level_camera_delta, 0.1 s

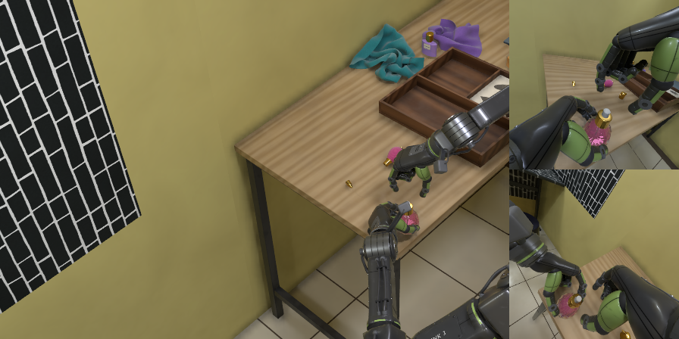R 211 1367 1307, -1 100 -4, -92 0 39, 32, tips 15 14 125, 15 79 126, 6 43 74, -10 41 66, -21 39 60. L 202 1450 1285, 66 62 42, 54 0 -84, 49, tips 16 -14 124, 24 -78 125, 6 -80 125, -10 -43 56, -22 -42 51. Base. Camera 1484, -8 69 72, 99 12 0

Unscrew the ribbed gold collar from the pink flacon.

R494501488503497499494t500505500i500495500m500500500r500499500l500500500 L500500500500500500485t502472494i498514498m500515496r500500500l501501501 B500500500
